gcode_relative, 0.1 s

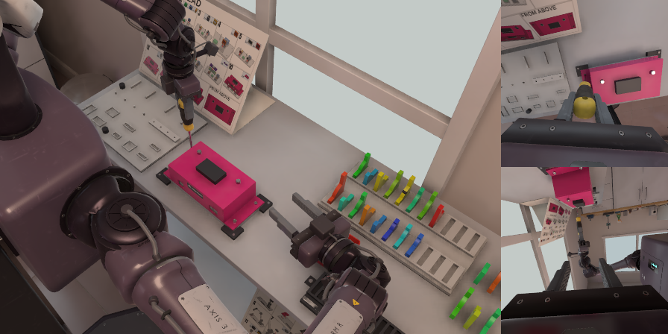R 374 -269 237, 14 99 -6, -99 14 4, 50. L 451 122 189, 0 0 -100, -27 -96 0, 31. Base. Camera -76 -599 1038, 46 44 -77, 69 -73 0

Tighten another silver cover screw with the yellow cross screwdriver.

T2 G91 G1 X0.1 Y-0.3 Z0.0 A-0.4 B0.2 C-12.4 S0.1
